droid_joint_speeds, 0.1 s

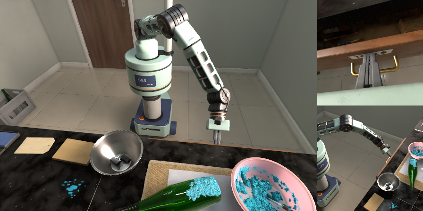R joints -29 67 20 80 -111 43 127, 684 416 84, 77 -1 -64, -1 -100 0, 0. Torso joints 55. Camera 1117 250 683, -75 -13 -65, -14 99 -3

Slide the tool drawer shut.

[0.00, 0.01, 0.00, -0.04, 0.02, -0.01, -0.04, 1.00, 0.000]
